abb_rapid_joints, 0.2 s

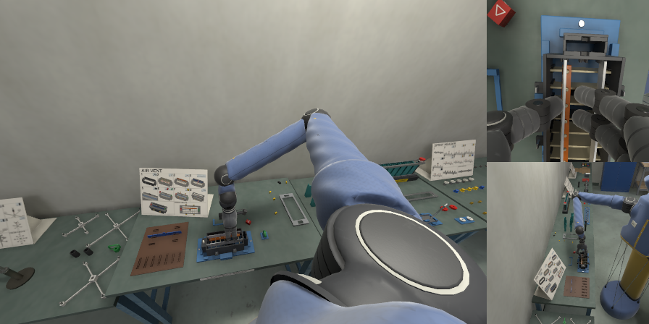R joints 86 57 -117 125 -66 -15 7, 512 -314 80, -6 3 -100, -84 54 7, 11, tips 0 -17 175, 15 17 178, -15 16 178. Torso joints 901. Base. Camera 122 -65 876, 61 -52 -59, -65 -76 0
MoveAbsJ [86.2,57.2,-116.7,125.1,-65.9,-14.8,6.9], vmax, fine, tool0;
g_MoveTo 10.7;
Set_thumb [0.0,-16.7,175.3];
Set_index [15.2,16.7,178.2];
Set_middle [-15.2,16.3,178.2];
Set_torso [901.3];
Set_base [0.0,0.0,0.0];

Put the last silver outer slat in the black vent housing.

MoveAbsJ [86.2,57.2,-116.6,124.9,-66.0,-14.7,6.9], vmax, fine, tool0;
g_MoveTo 19.2;
Set_thumb [0.0,-25.5,178.1];
Set_index [15.2,16.5,178.5];
Set_middle [-15.2,16.5,178.4];
